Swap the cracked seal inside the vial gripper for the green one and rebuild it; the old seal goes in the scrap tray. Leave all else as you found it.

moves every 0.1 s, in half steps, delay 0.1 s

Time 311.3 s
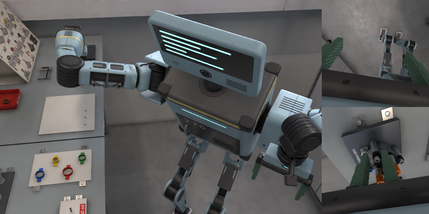C541 R403717571488598517402491481015e423661484 L586676372500600499416500554110e660621391

R503500503512392482500
R503500503514390480500
R503500505515388481500
R500500503509438489486
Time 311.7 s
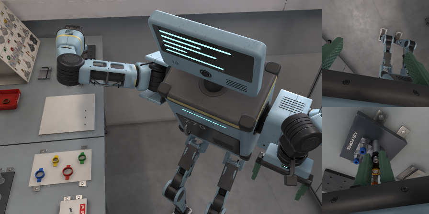C541 R404717571487598516447507415014e423659485 L586676372500600499416500554110e660621391

R500500500496528505500
R498500496487590515500
R497500497488608518500
R497500497488610518500
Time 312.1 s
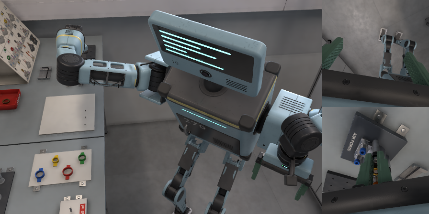C541 R404717571487598516427502431009e423659485 L586676372500600499416500554110e660621391

R497500497486610520500
R497500497487582515515
R500500500499500502505
R502500501510426488500
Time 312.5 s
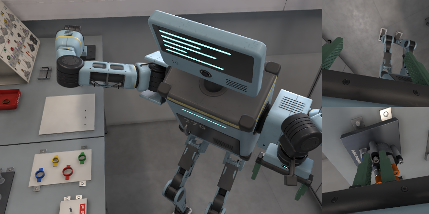C541 R403717570488598517401489489019e423661484 L586676372500600499416500554110e660621391

R502500501512394482500
R503500503514390480500
R505500504515390481500
R503500503514400483486
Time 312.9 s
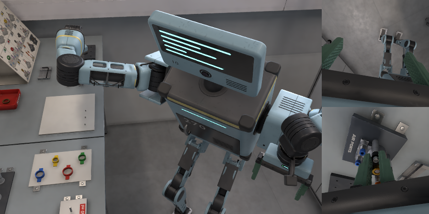C541 R404717571488598517437505423014e423660484 L586676372500600499416500554110e660621391

R502500501504472495500
R498500499492558509500
R497500497486602517500
R497500497486610520500
